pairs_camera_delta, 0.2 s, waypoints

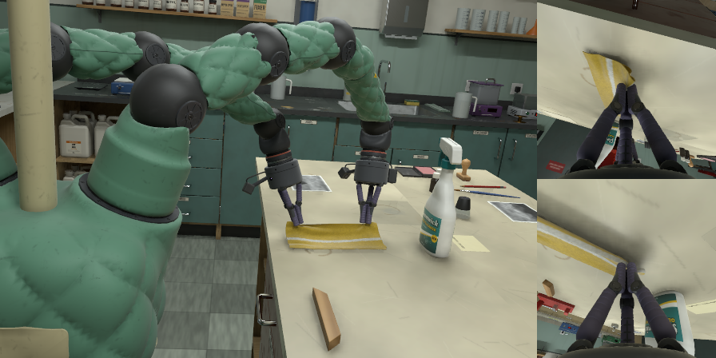R 245 101 1298, -11 99 1, 34 3 94, 3. L 69 101 1261, 27 95 12, -62 8 78, 4. Camera 498, 7 -95 -29

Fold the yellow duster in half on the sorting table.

R: position x=-3 y=+6 z=+14 rotation rx=-3.0 ry=+0.0 rz=-0.7 grip=-1 | L: position x=-3 y=+4 z=+14 rotation rx=-1.9 ry=+0.1 rz=-2.6 grip=-3
